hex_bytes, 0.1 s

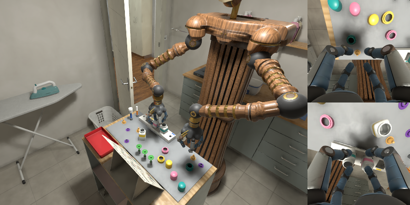R 43 894 1021, 0 100 0, -27 0 96, 60, tips 0 -39 179, 39 0 179, 0 40 179, -40 0 179. L 249 864 761, 0 100 0, -100 0 5, 50, tips 0 35 179, 35 0 179, 0 -35 179, -35 0 179. Base. Camera 1058, 1 57 82, 100 -2 0

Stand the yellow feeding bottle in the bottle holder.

9047FA823800800800B1B800800800800800800800800800800800800800800800800800800BDE800800800800800800800800800800800800800800800
